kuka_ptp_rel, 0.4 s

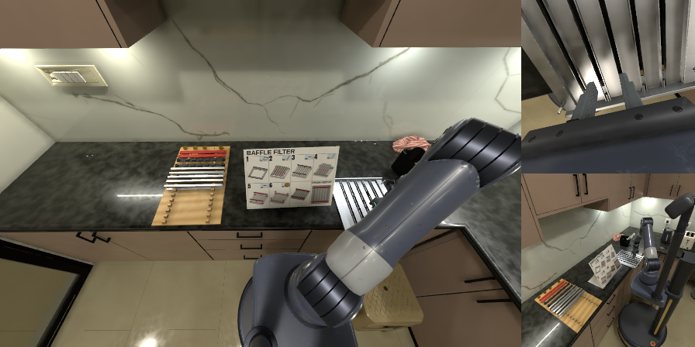R joints 51 51 90 -1 40 -52, 345 -351 75, -1 0 -100, 2 -100 0, 36. Torso joints 575. Base. Head 0 52. Camera 16 152 787, 62 0 -78, 0 -100 0

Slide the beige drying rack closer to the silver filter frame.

PTP_REL {A1 0.02, A2 -0.46, A3 0.15, A4 0.01, A5 0.32, A6 -0.03}
